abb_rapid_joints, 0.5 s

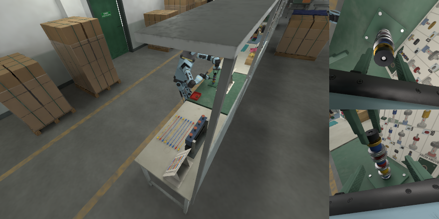R joints 69 61 -80 138 -3 -40 -110, 438 -111 1014, 74 60 -32, 63 -78 0, 88. L joints 100 2 -73 74 79 -104 164, 501 -33 1046, 0 0 -100, 100 8 0, 49. Torso joints 478. Base. Camera 442 -2267 2272, -28 67 -69, 94 32 -7
T_ROB_R: MoveAbsJ [68.7,60.5,-80.0,138.1,-3.0,-40.2,-109.7], vmax, fine, tool0;
T_ROB_R: g_MoveTo 87.6;
T_ROB_L: MoveAbsJ [99.8,2.4,-73.4,74.1,78.7,-103.6,163.9], vmax, fine, tool0;
T_ROB_L: g_MoveTo 49.3;
Set_torso [477.9];
Set_base [0.0,0.0,0.0];

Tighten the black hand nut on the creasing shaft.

T_ROB_L: MoveAbsJ [99.9,2.4,-73.3,74.1,78.7,-103.7,164.2], vmax, fine, tool0;
T_ROB_L: g_MoveTo 42.3;
Set_base [0.0,-0.1,0.0];
